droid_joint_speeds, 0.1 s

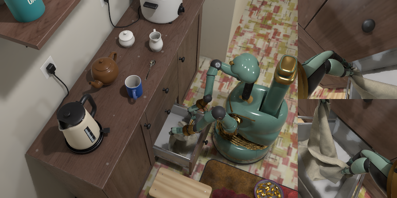R joints 117 -5 62 110 66 51 -60, 334 95 267, -13 18 -97, 97 21 -9, 0, tips 12 34 106, 17 41 105, 2 39 106. L joints 166 11 -24 140 -14 32 18, 390 290 357, 34 -9 -94, -85 -45 -26, 0, tips 12 -33 106, 18 -43 106, 3 -42 105. Torso joints 34. Camera 16 1059 2068, 30 -46 -84, -90 -42 -10

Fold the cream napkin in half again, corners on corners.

[0.04, 0.01, 0.03, -0.01, 0.07, 0.00, -0.05, 1.00, 0.000, 0.000, 0.000, 0.000, 0.000, 0.000, 0.000, 0.000, 0.000, 0.05, -0.01, 0.00, -0.02, -0.01, -0.07, 0.01, 0.99, 0.000, 0.000, 0.000, 0.000, 0.000, 0.000, 0.000, 0.000, 0.000, 0.000]
